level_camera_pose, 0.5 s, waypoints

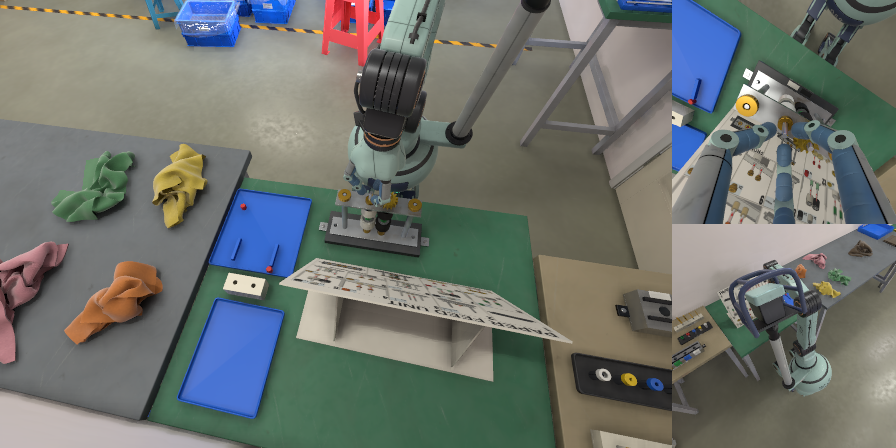R 58 526 363, -3 100 1, 98 3 -18, 21, tips 0 -18 147, 16 9 146, -16 9 146. Base. Camera 1484, -2 88 48, 100 3 0
R515632341497600501598503482021t500500500i500500500m500500500 B500500500

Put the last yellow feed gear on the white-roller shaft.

R515621341500600500598500482056t500482499i516509500m485509500
